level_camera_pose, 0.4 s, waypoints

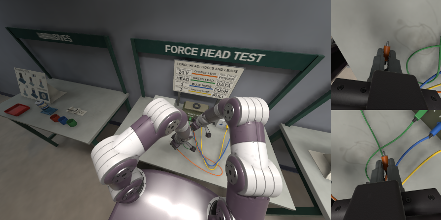R 192 666 443, -21 94 29, 81 0 58, 12. L 63 698 328, -16 97 17, 73 0 68, 11. Base. Camera 1643, 0 73 68, 100 0 0
R548666361479594529581500558012 L516675332484597517573500568011 B500500500

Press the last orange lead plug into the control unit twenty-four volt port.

R542667374491594534597500525000 L494669363494599516595500532000
